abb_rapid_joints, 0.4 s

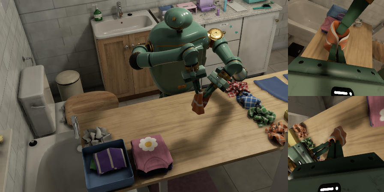R joints 125 22 -86 76 138 -112 100, 590 -81 323, 22 16 -96, -10 -98 -18, 2. L joints 79 9 -33 86 109 -104 10, 585 -38 281, 14 -79 -59, -98 -18 0, 4. Torso joints 239. Base. Camera 1690 -587 1243, -77 16 -62, 26 96 -7
T_ROB_R: MoveAbsJ [124.5,21.8,-85.6,76.1,138.4,-112.3,100.3], vmax, fine, tool0;
T_ROB_R: g_MoveTo 2.4;
T_ROB_L: MoveAbsJ [78.8,8.6,-32.9,85.6,108.7,-103.9,10.4], vmax, fine, tool0;
T_ROB_L: g_MoveTo 4.2;
Set_torso [238.5];
Set_base [0.0,0.0,0.0];

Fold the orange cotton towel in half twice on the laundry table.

T_ROB_R: g_MoveTo 4.1;
T_ROB_L: MoveAbsJ [78.9,8.6,-32.9,85.6,108.7,-103.9,10.4], vmax, fine, tool0;
T_ROB_L: g_MoveTo 5.9;
Set_base [0.1,0.0,0.0];
